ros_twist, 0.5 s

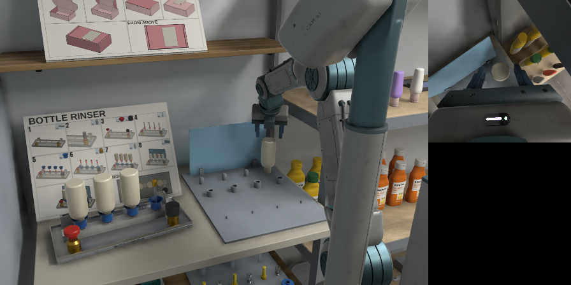R 651 -116 150, 43 -25 -87, -50 -87 0, 64. Base. Camera -456 497 633, 87 -33 -38, -35 -94 0

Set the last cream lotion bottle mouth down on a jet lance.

twist: {linear: {x: -0.001, y: 0.000, z: -0.066}, angular: {x: 0.00, y: 0.00, z: 0.00}}
gripper: {position: 0.064}
cmd_vel: {linear: {x: 0.000, y: 0.000}, angular: {z: 0.000}}
